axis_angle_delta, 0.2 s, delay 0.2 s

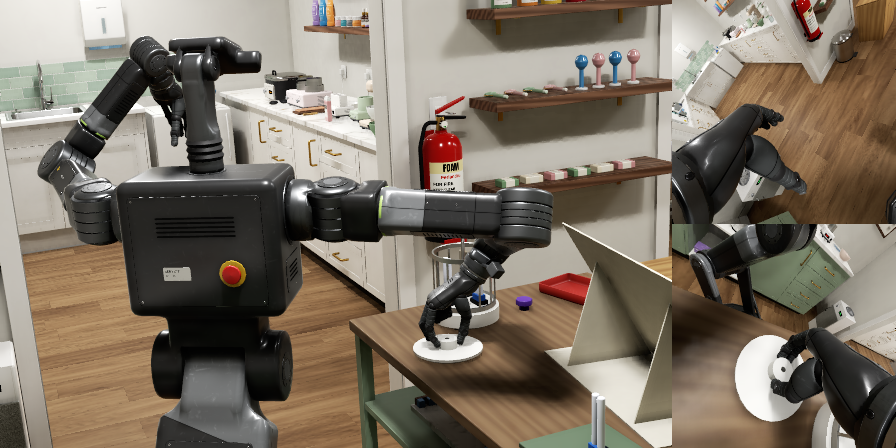R 219 -397 914, 0 0 -100, -20 98 0, 32, tips 16 24 124, 24 70 125, 6 71 125, -10 43 56, -22 42 51. L 468 217 1310, 0 0 -100, -100 0 0, 96, tips 15 12 123, 21 -106 124, 4 -106 125, -13 -107 122, -28 -104 102. Base. Camera -1538 -547 1625, 95 20 -25, 19 -98 -7

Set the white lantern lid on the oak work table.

right position: 0.1 0.0 0.1; rotation: 0.11 0.00 0.99 0.3; gripper: 1.9; thumb: 0.0 0.0 0.0; middle: 0.0 0.0 0.0; ring: -0.1 0.0 -0.1; little: 0.1 -0.1 0.0
left rotation: -0.79 0.62 -0.05 0.1
base: 0.0 0.0 0.0
